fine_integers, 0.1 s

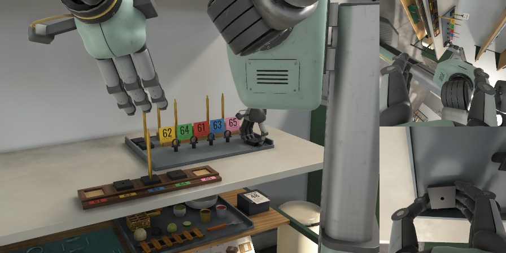R 202 -690 26, 1 -1 -100, 80 -61 1, 46, tips 0 -33 144, 23 31 146, 0 31 146, -23 30 147. L 204 365 479, 11 -87 -47, 24 -44 87, 126, tips 0 76 145, 23 -74 147, 0 -74 147, -23 -74 147. Base. Camera -37 876 527, 30 -91 -27, -95 -31 -3
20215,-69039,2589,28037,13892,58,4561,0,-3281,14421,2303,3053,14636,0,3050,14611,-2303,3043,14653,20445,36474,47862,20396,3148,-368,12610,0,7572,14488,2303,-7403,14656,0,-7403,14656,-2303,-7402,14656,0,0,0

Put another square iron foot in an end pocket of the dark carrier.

20263,-69019,2991,28045,13893,56,3104,0,4,13232,2303,1101,14137,0,1099,14111,-2303,998,14143,20454,36463,47864,20381,3151,-376,12610,0,7574,14486,2303,-7410,14652,0,-7410,14652,-2303,-7410,14652,-4,1,0
